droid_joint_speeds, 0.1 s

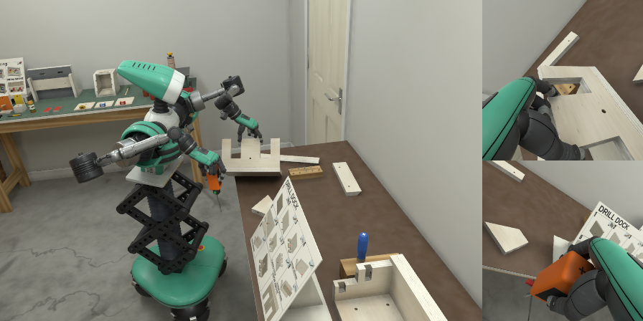R joints 74 111 -40 136 -88 65 -145, 399 -343 226, 9 -1 -100, 100 0 9, 36, tips 15 19 124, 24 69 125, 5 69 125, -10 43 56, -22 42 51. L joints 115 26 -84 113 70 -97 87, 467 -3 204, 0 3 -100, -100 -7 -1, 54, tips 17 -1 125, 15 -95 125, 6 -45 63, -10 -43 56, -22 -42 51. Torso joints 205. Base. Camera 835 -1535 971, -23 85 -48, 97 22 -8

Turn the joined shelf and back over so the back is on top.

[0.00, 0.00, 0.00, -0.01, 0.00, 0.00, -0.01, 0.78, 0.000, 0.000, 0.000, 0.000, 0.000, 0.000, 0.000, 0.000, 0.000, 0.000, 0.000, 0.000, 0.000, 0.000, 0.000, -0.10, 0.36, 0.12, 0.25, 0.00, 0.17, 0.01, 0.60, 0.000, 0.000, 0.000, 0.000, 0.000, 0.000, 0.000, 0.000, 0.000, 0.000, 0.000, 0.000, 0.000, 0.000, 0.000, 0.000, 0.000, 0.000, 0.00]
